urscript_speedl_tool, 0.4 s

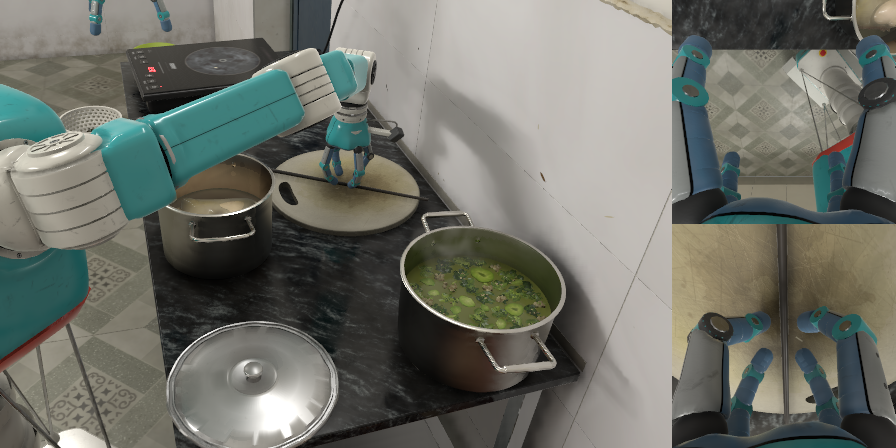R 52 639 1046, 0 100 1, -88 0 -48, 34, tips 0 -24 123, 23 0 123, 0 23 123, -23 0 123. L -309 343 1018, 0 100 0, 89 0 -45, 126, tips 0 73 123, 73 0 123, 0 -73 123, -73 0 123. Camera 673, 3 58 81, 100 -5 0

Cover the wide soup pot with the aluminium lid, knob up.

speedl(in_tool([0.001, -0.001, -0.107, 0.00, 0.00, 0.00]), a=5) # right
rq_move(187) # right
set_thumb([0.000, 0.000, 0.000]) # right
set_index([0.000, 0.000, 0.000]) # right
set_middle([0.000, 0.000, 0.000]) # right
set_ring([0.000, 0.000, 0.000]) # right
speedl(in_tool([-0.001, 0.001, -0.107, 0.00, 0.00, 0.00]), a=5) # left
rq_move(0) # left
set_thumb([0.000, 0.000, 0.000]) # left
set_index([0.000, 0.000, 0.000]) # left
set_middle([0.000, 0.000, 0.000]) # left
set_ring([0.000, 0.000, 0.000]) # left
